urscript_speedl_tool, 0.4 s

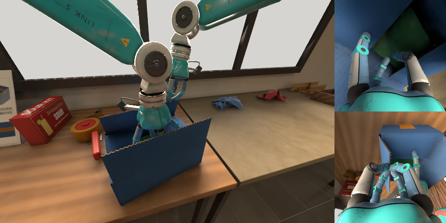R 11 154 350, -19 98 -10, -26 -14 -95, 3, tips 0 -8 122, 5 0 120, 0 8 121, -6 0 120. L -33 239 234, 0 100 0, -49 0 87, 7, tips 0 10 123, 61 0 128, 0 -10 123, -80 0 119. Base. Head -16 30. Camera 346, 0 50 87, 100 0 0

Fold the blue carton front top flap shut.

speedl(in_tool([0.031, 0.025, 0.022, 0.00, 0.00, 0.00]), a=5) # right
rq_move(255) # right
set_thumb([0.000, -0.005, 0.004]) # right
set_index([0.008, 0.000, 0.007]) # right
set_middle([0.000, 0.009, 0.009]) # right
set_ring([-0.011, 0.000, 0.007]) # right
speedl(in_tool([0.000, 0.000, 0.000, 0.00, 0.00, 0.00]), a=5) # left
rq_move(243) # left
set_thumb([0.000, 0.000, 0.000]) # left
set_index([0.000, 0.000, 0.000]) # left
set_middle([0.000, 0.000, 0.000]) # left
set_ring([0.000, 0.000, 0.000]) # left
set_base([0.000, 0.000, 0.000])
set_head([0.00, 0.00])
